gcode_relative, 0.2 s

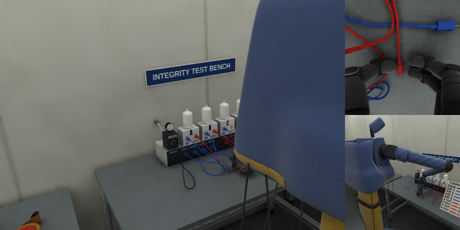R 540 -301 3, -1 14 -99, -100 -6 0, 24, tips 0 -24 158, 15 20 158, -15 23 160. Base. Camera -361 719 799, 79 -52 -32, -57 -82 -6

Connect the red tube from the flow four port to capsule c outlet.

G91 G1 X0.9 Y-0.4 Z0.4 A-0.1 B0.0 C2.0 S25.0
M100 (index) 0.0 1.3 0.7
